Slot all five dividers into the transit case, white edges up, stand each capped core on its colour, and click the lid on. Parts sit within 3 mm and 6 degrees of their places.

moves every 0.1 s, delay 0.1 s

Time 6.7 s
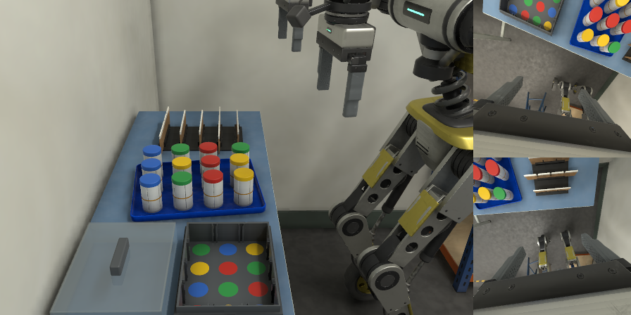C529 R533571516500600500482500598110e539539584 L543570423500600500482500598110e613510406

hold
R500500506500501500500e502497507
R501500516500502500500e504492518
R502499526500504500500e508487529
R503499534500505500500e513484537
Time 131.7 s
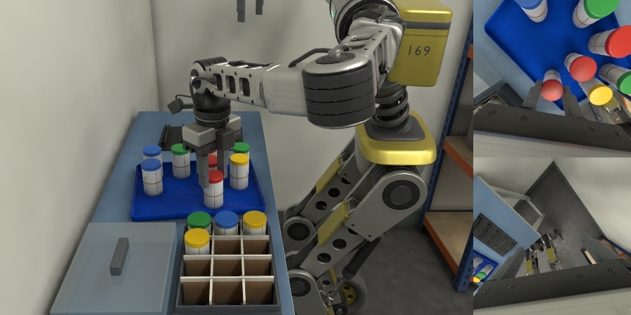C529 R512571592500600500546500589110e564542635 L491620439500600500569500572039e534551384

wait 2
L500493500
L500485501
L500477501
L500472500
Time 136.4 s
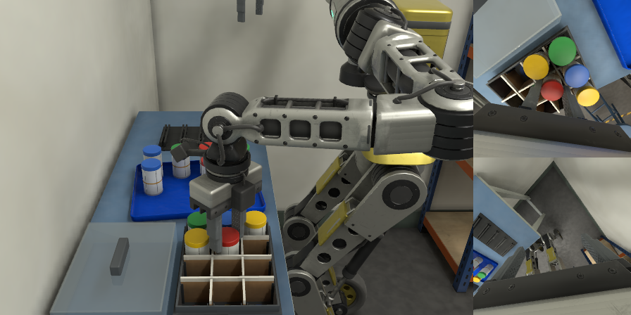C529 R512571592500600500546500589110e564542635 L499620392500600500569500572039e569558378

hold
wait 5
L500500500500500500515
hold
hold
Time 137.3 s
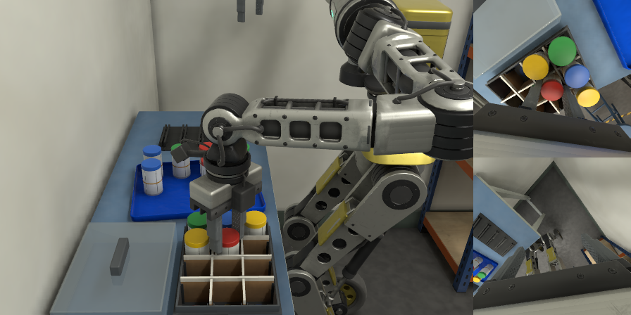C529 R512571592500600500546500589110e564542635 L499620392500600500569500572055e569558378

hold
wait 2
L500494500
L500486500
L500478501e500504500
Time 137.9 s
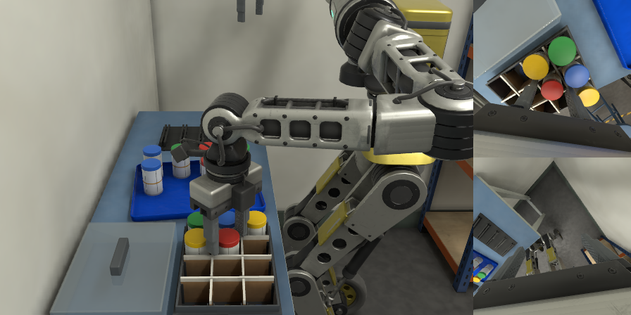C529 R512571592500600500546500589110e564542635 L499618392500600500569500572054e569558378

L499474506
L501480520
L503488535
L504496544
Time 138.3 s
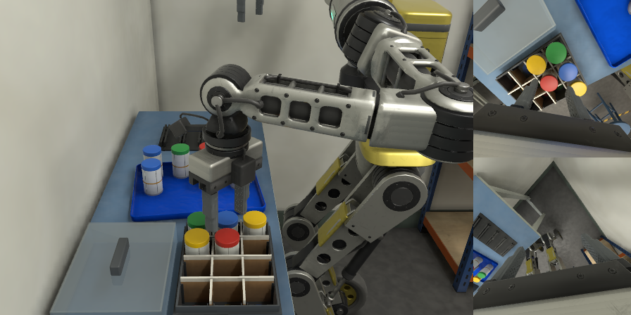C529 R512571592500600500546500589110e563543635 L499609398500600500569500572054e568558378

L504500548
L504501548
L505501547
L504501546
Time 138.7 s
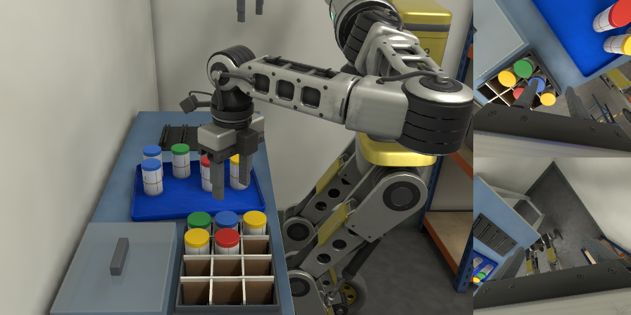C529 R512571592500600500546500589110e563543635 L501609418500600499569501572054e558555378

L503500546
L502498547
L503498549e456484513
L503500550
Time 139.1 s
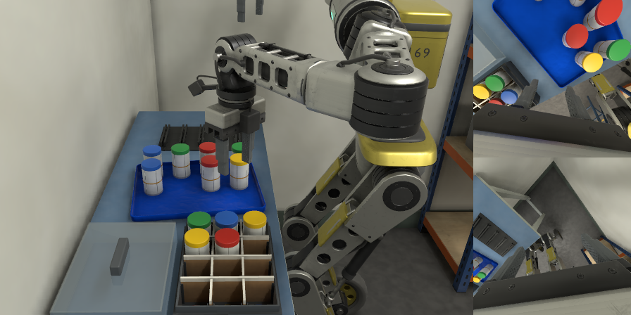C529 R512571592500600500546500589110e563542635 L502608439500600499569501572054e541550381

L503500549
L504501548e452485528
L504501546
L503507537
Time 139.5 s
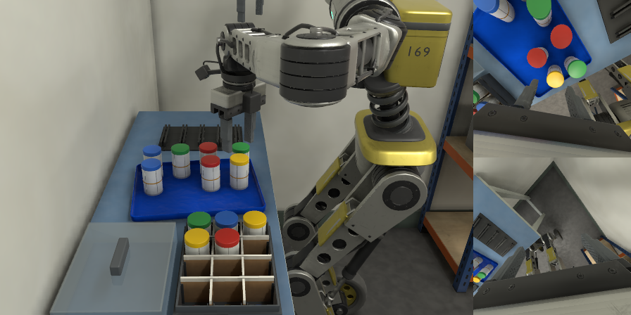C529 R512571592500600500546500589110e563543634 L504609460500600499569501572054e519543394

L502515527
L500520514
L499520504
L500517500
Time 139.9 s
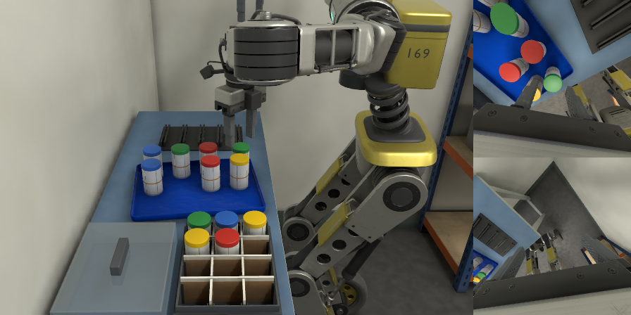C529 R512571592500600500546500589110e563543634 L504615470500600499569500572054e511545401

L500514500
L500508500
hold
hold
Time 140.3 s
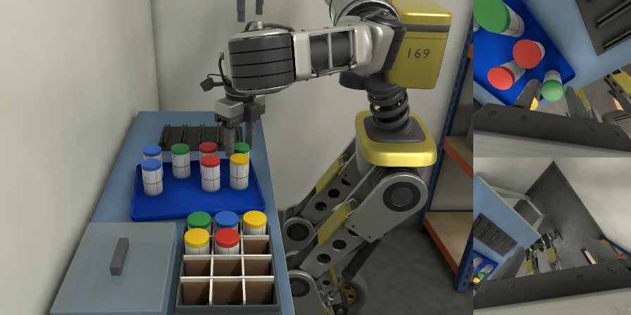C529 R512571592500600500546500589110e563543635 L504620470500600500569500572054e510547401

hold
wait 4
L501500499500500500494
L502500499500500500480
hold
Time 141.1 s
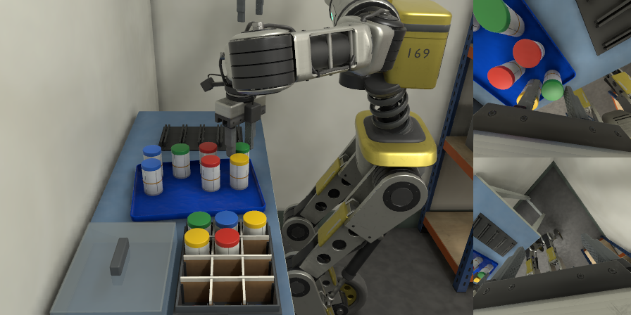C529 R512571592500600500546500589110e563543635 L505620470500600500569500572039e511547401

hold
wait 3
L500493500
L500485500
L500478500e503487498
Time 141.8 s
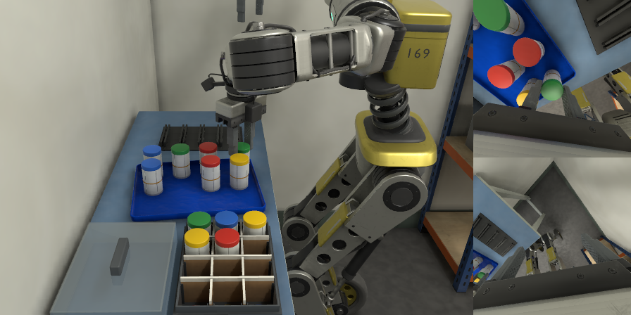C529 R512571592500600500546500589110e563543635 L505618470500600500569500572039e511546400

L501472500
L501469500
L501469499
L500470493
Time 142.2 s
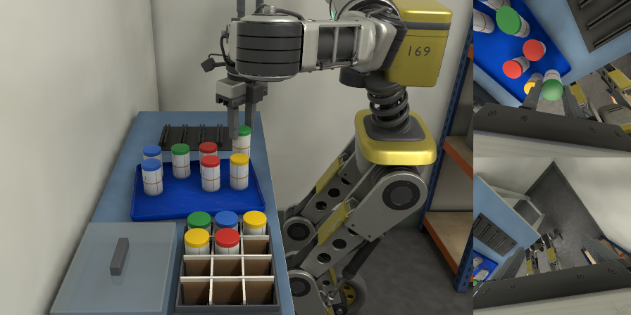C529 R512571592500600500546500589110e564542635 L505606470500600500569500572039e513540399

L500474484
L501485471
L501495461
L503500457
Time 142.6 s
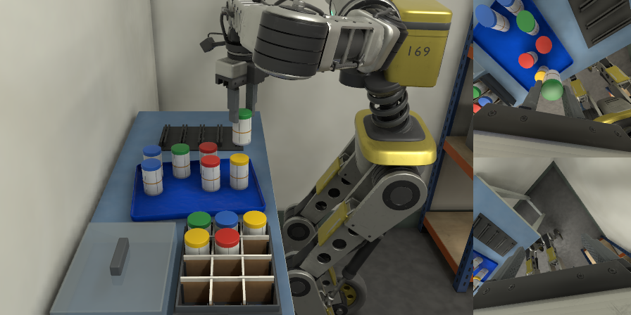C529 R512571592500600500546500589110e564542635 L505597461500600500569500572039e526541389

L504500457
L504500457
L504500457
L504501457
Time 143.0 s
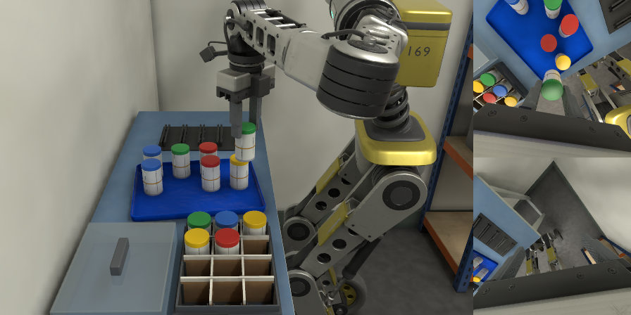C529 R512571592500600500546500589110e564542635 L507597442500600501569500572039e547550380

L503501457e542521493
L503501457
L503501458
L502500457e531515501
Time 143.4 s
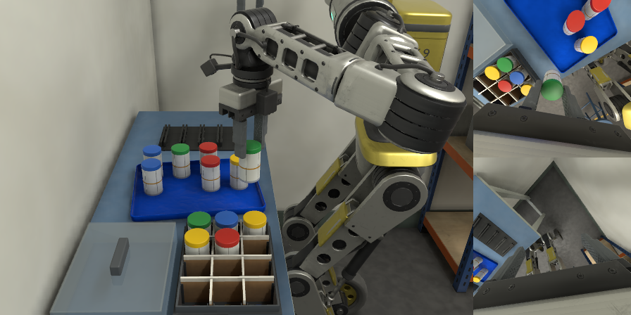C529 R512571592500600500546500589110e563543635 L509597423500600501569500572039e565558378

L503500456
L503501456e526501503
L503501457
L501503461e518491502
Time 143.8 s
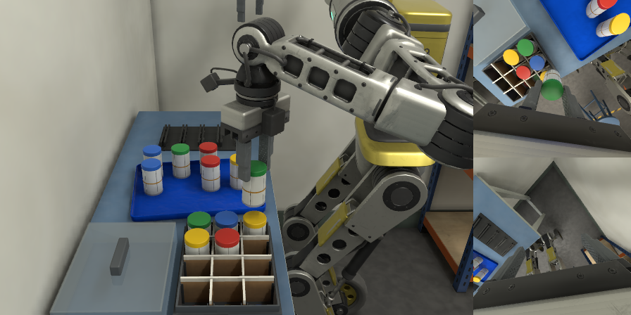C529 R512571592500600500546500589110e563542635 L510597404500600500569500572039e576560379

L500506468
L499511480
L499515491
L500515498
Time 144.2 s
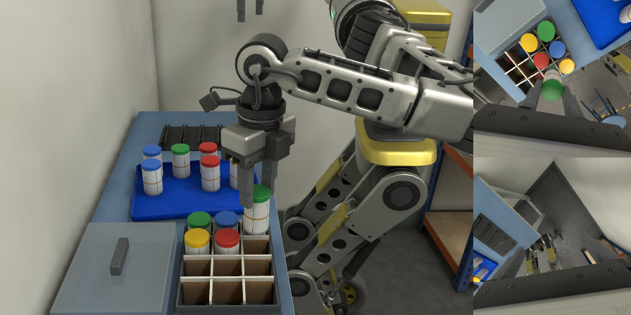C529 R512571592500600500546500589110e563542635 L510601392500600500569500572039e580558380

L501513501
L500507501
hold
L500500500
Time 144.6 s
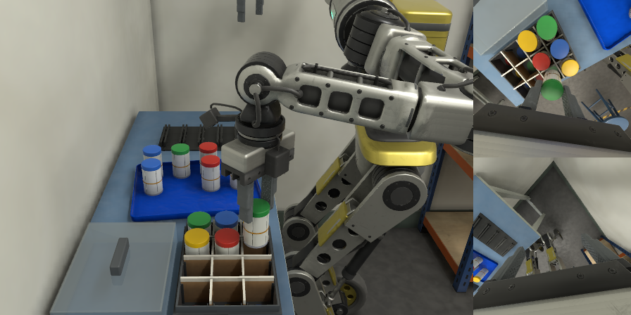C529 R512571592500600500546500589110e563542635 L510605392500600500569500572039e581558380

hold
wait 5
L501504500
L502508501
L502511501
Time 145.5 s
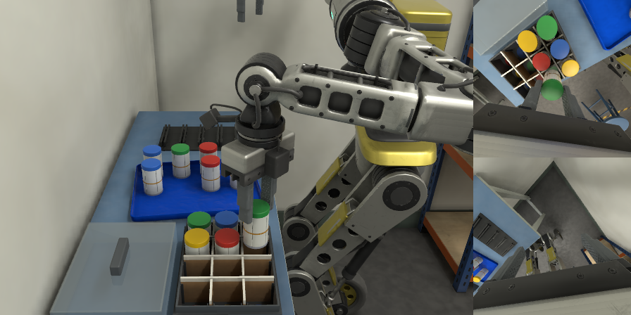C529 R512571592500600500546500589110e563542635 L511607392500600500569500572039e582558380

L502512500
L501513500
L500514500
L499514500
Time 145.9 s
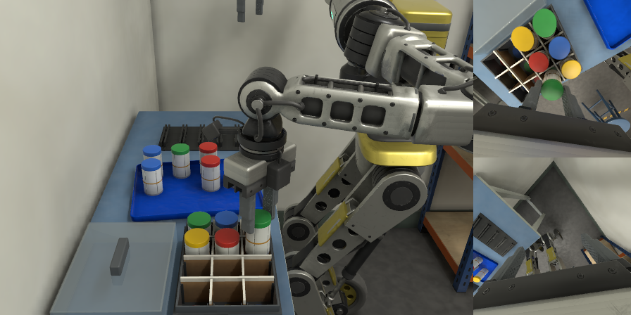C529 R512571592500600500546500589110e563542635 L511612392500600500569500572039e582558380

L499514500
L500512500
L500510500
L500508500
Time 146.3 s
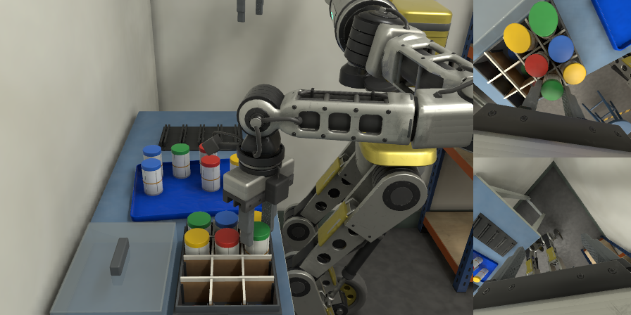C529 R512571592500600500546500589110e563542635 L511618392500600500569500572039e582557380

L500506500
L500503500
hold
L500500500
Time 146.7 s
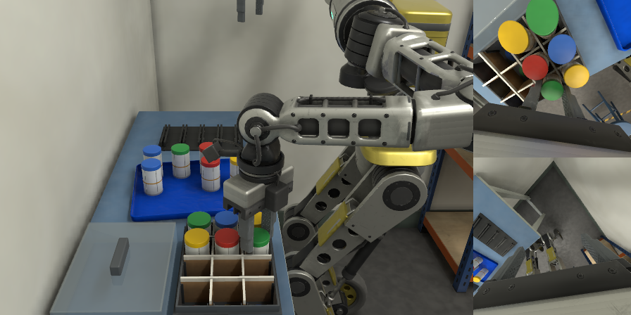C529 R512571592500600500546500589110e563542635 L511620392500600500569500572039e582557380

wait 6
L500500500500500500515
hold
hold
hold
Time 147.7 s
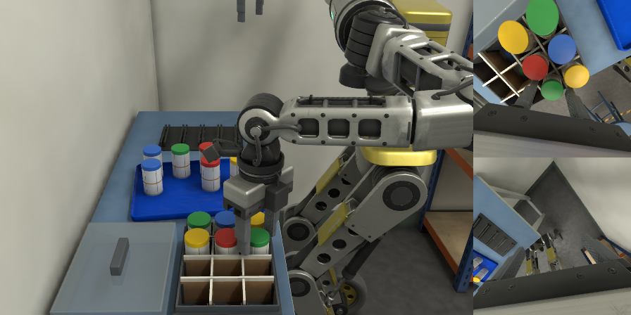C529 R512571592500600500546500589110e563542635 L511620392500600500569500572054e582557380

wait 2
L500493500e501505501
L500486500
L498478501
L495475505
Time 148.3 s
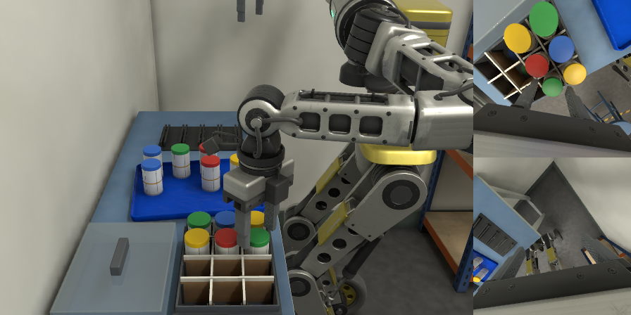C529 R512571592500600500546500589110e564542635 L511614392500600500569500572054e582558380

L486481516
L477490528
L471496533
L469500535
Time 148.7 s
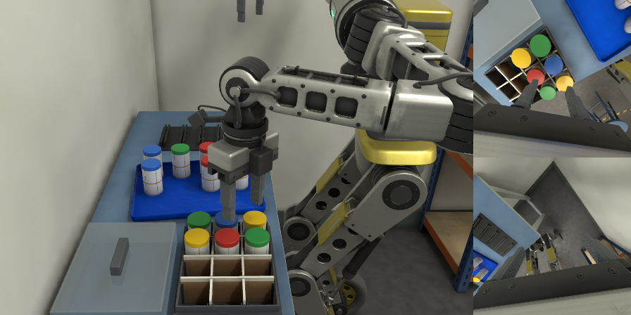C529 R512571592500600500546500589110e564542635 L502609403500600500569500572054e569555378

L469501535
L468500534
L466499534
L466498534
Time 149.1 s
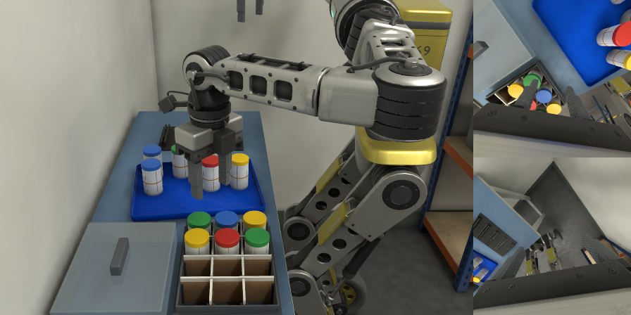C529 R512571592500600500546500589110e564542635 L487609418500600500569500572054e548551379

L466499535
L467500536
L468500537
L468499537
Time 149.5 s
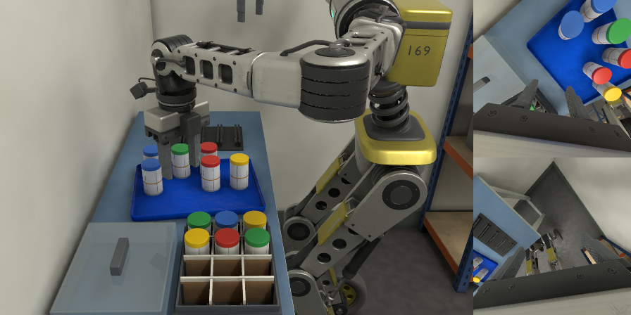C529 R512571592500600500546500589110e564542635 L473609434500600500569500572054e528549387

L468499536e461494527
L469501535
L475507527
L482516518
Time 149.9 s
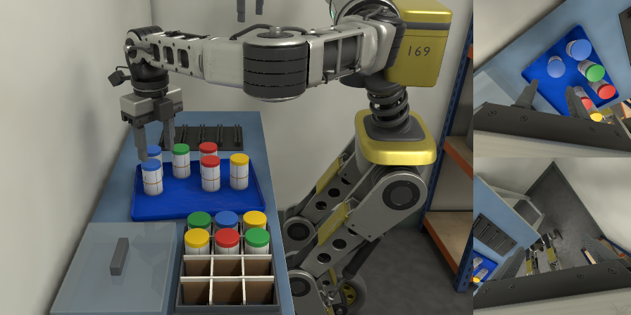C529 R512571592500600500546500589110e564542635 L460610448500600500569500572054e512548399

L490520508
L497521502
L500518500
L500514500
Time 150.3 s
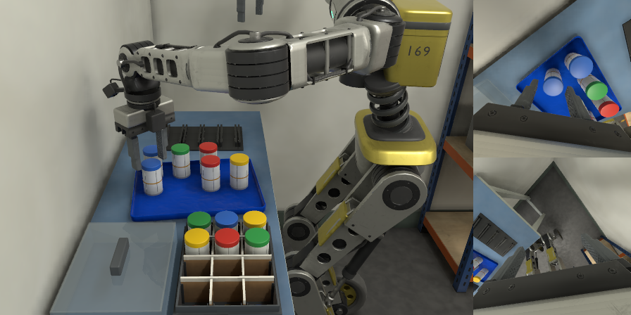C529 R512571592500600500546500589110e564542635 L457618450500600500569500572054e509551402

L500508500
hold
hold
hold
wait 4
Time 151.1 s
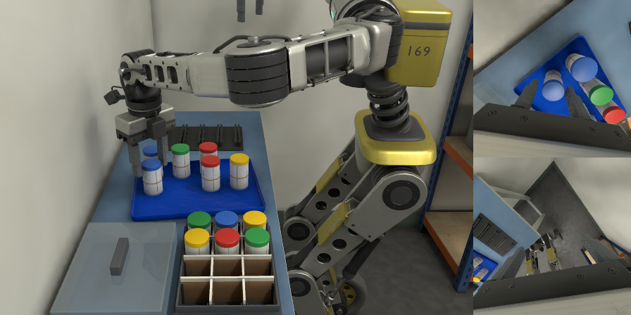C529 R512571592500600500546500589110e564542635 L457620450500600500569500572054e509552402

L501500501500500500494
L502500501500500500480
hold
hold
hold
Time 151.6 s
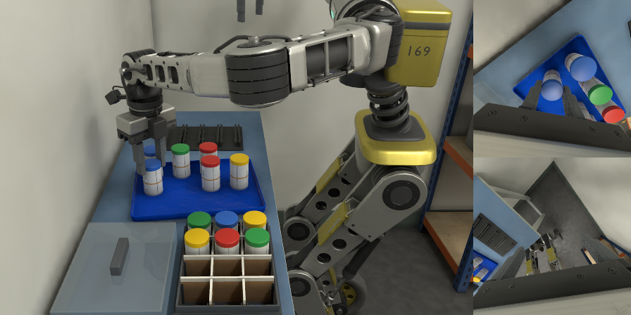C529 R512571592500600500546500589110e564542635 L458620450500600500569500572039e509552402

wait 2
L500493500
Re500501500 L501485500e501491499
L501478500
L501474500
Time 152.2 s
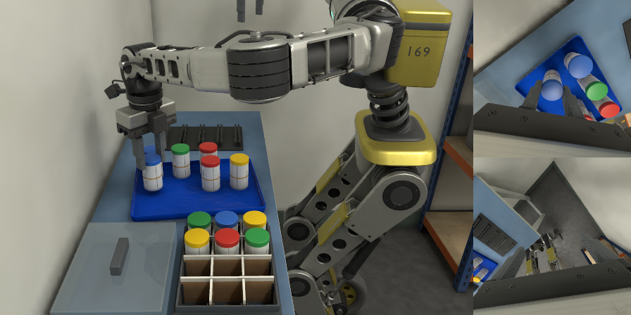C529 R512571592500600500546500589110e564542635 L458615450500600500569500572039e510549401

L500470500
L500469499
L502470494
L505473487
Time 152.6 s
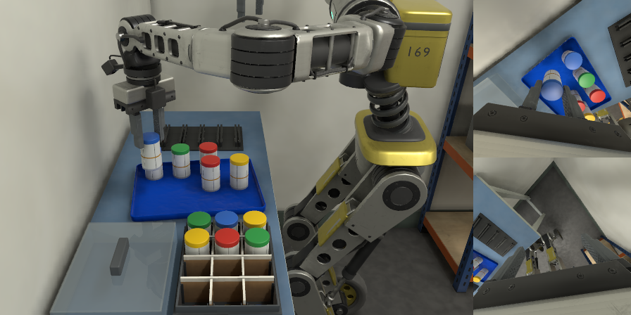C529 R512571592500600500546500589110e564542635 L458601449500600500569500572039e511545400

L510483475
L514494465
L516500460
L517501460
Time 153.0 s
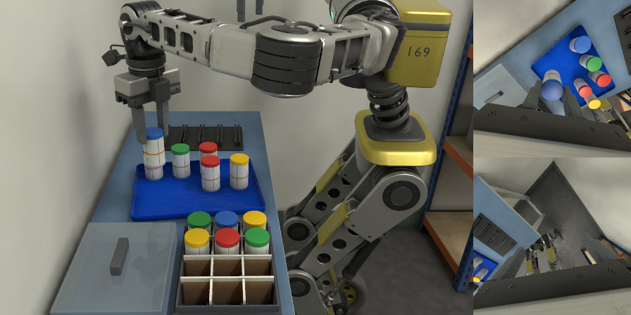C529 R512571592500600500546500589110e564542635 L464597436500600500569500572039e521546392

L517500460
L516500460
L516499460
L516499459
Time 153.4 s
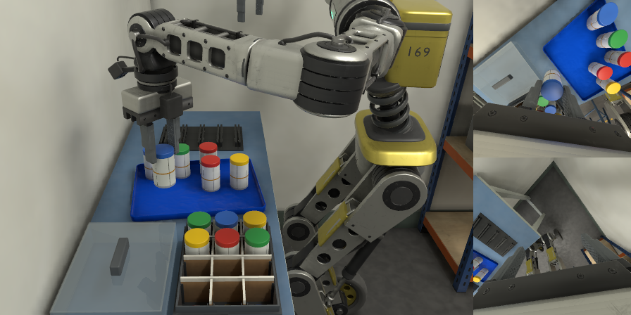C529 R512571592500600500546500589110e564542635 L471597418500600500569500572039e535548384

L515500460
L515501461
L516501461
L517501461
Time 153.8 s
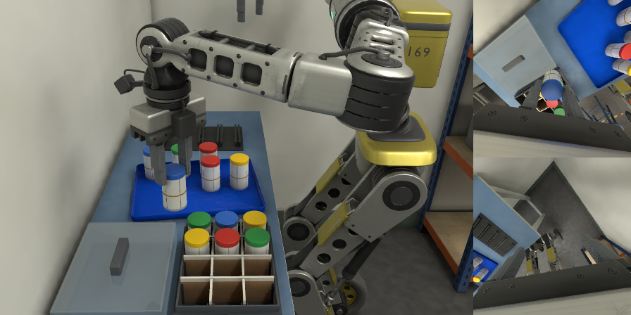C529 R512571592500600500546500589110e564542635 L478597401500600500569500572039e547551380

L516500461
L514500461
L513503465
L512507471e515506499
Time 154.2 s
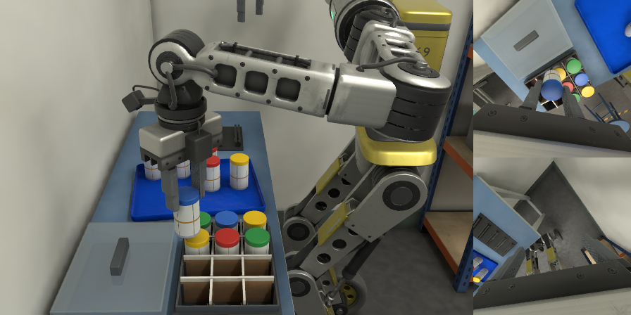C529 R512571592500600500546500589110e564542635 L485598384500600500569500572039e556553378

L508512482
L503516493
L500515498
L500512500
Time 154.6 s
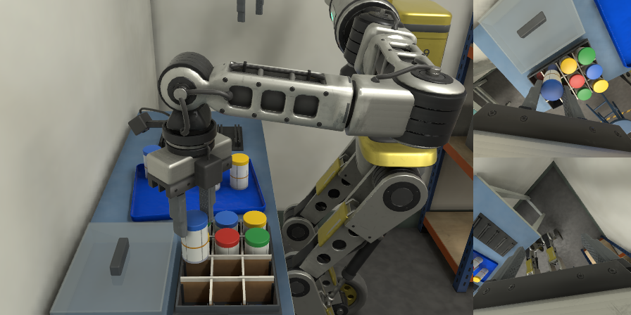C529 R512571592500600500546500589110e563543634 L487604379500600500569500572039e559554378

L500507500
hold
hold
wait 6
L500504501
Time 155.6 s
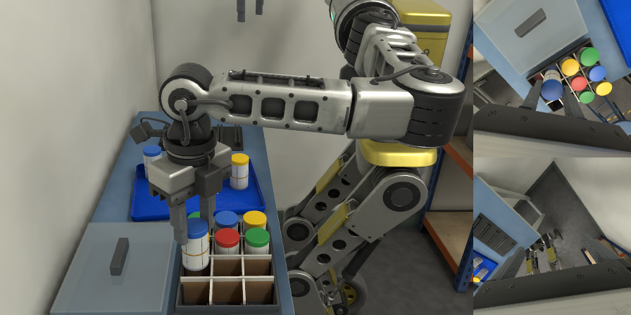C529 R512571592500600500546500589110e563543634 L487605379500600500569500572039e559554378

L500508502
L501511501
L501513500
L500514500
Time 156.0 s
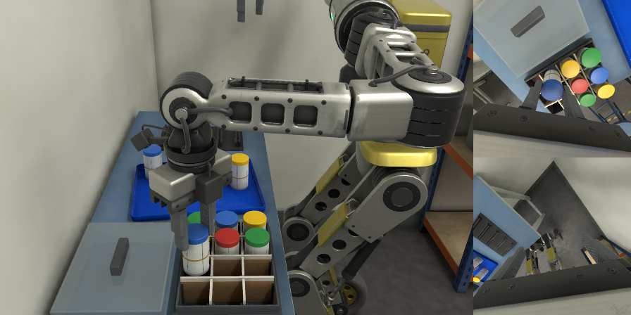C529 R512571592500600500546500589110e563543634 L487610380500600500569500572039e559554378

L499514501
L499514501
L500514500
L501512500
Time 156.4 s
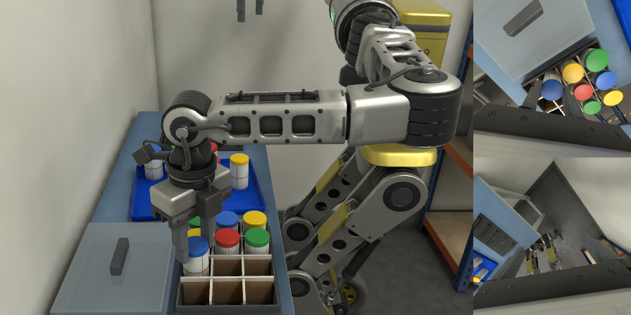C529 R512571592500600500546500589110e563543634 L487616380500600500569500572039e559554378

L500510500
L500508500
L500506500
L500503500
